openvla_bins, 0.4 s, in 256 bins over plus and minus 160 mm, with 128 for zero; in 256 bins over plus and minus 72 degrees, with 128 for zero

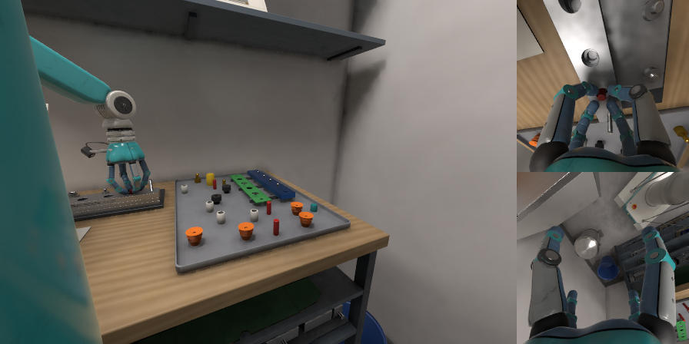R 401 66 25, 0 97 26, -64 -20 74, 126, tips 0 -73 123, 72 0 123, 0 72 123, -72 0 123. L -343 45 532, 5 97 23, -80 -10 60, 22, tips 0 18 122, 18 0 122, 0 -17 122, -17 0 122. Base. Head 50 15. Camera 1118, 0 -97 -26

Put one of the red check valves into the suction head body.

128 128 128 128 128 128 255 128 128 128 128 128 128 128 128 128 128 128 128 128 113 124 128 127 128 54 128 128 128 128 128 128 128 127 129 127 128 129 128 128 128 128 128
